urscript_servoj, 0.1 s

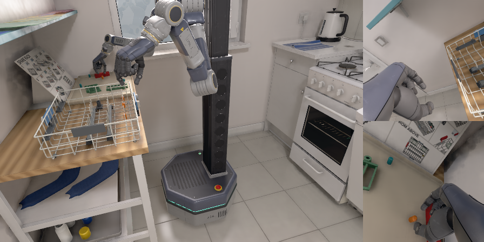R joints 33 37 19 58 13 -65 -43, 533 -527 875, 0 0 -100, 98 -18 0, 16, tips 15 25 124, 15 68 125, 6 44 74, -10 40 66, -21 39 59. L joints 91 28 -35 128 45 -102 -7, 344 420 1098, 17 0 -98, -95 -26 -17, 17, tips 15 -24 124, 15 -69 125, 6 -43 75, -10 -41 66, -21 -40 59. Torso joints 672. Base. Camera 339 1112 1328, -19 -85 -50, -97 25 -6
servoj([0.5706, 0.6514, 0.3301, 1.0157, 0.2231, -1.1420, -0.7506]) # right
rq_move(214) # right
set_thumb([0.015, 0.025, 0.124]) # right
set_index([0.015, 0.068, 0.125]) # right
set_middle([0.006, 0.044, 0.074]) # right
set_ring([-0.010, 0.040, 0.066]) # right
set_little([-0.021, 0.039, 0.059]) # right
servoj([1.5918, 0.4853, -0.6195, 2.2347, 0.7934, -1.7843, -0.1298]) # left
rq_move(210) # left
set_thumb([0.015, -0.024, 0.124]) # left
set_index([0.015, -0.069, 0.125]) # left
set_middle([0.006, -0.043, 0.075]) # left
set_ring([-0.010, -0.041, 0.066]) # left
set_little([-0.021, -0.040, 0.059]) # left
set_torso([0.672])
set_base([0.000, 0.000, 0.0000])

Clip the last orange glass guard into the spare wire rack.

servoj([0.5724, 0.6498, 0.3309, 1.0021, 0.2262, -1.1283, -0.7570]) # right
set_thumb([0.016, 0.025, 0.124]) # right
set_middle([0.006, 0.044, 0.073]) # right
set_middle([0.006, -0.044, 0.075]) # left
set_little([-0.021, -0.039, 0.059]) # left
set_base([0.000, 0.000, -0.0001])
